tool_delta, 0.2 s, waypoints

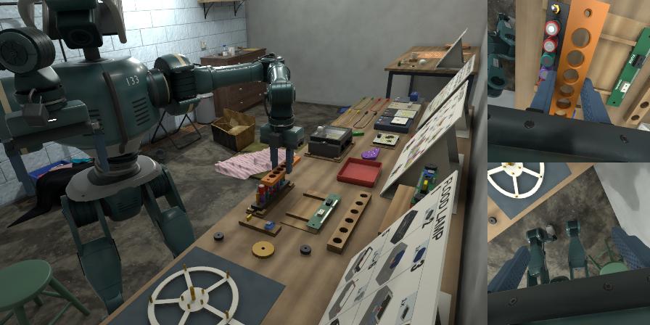R -322 246 495, 0 100 0, -80 0 -59, 110. L 83 414 810, 0 100 0, 83 0 -56, 34. Base. Camera 1328, -3 44 90, 100 6 0

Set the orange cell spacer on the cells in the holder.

L499491501500500500467 B500500500
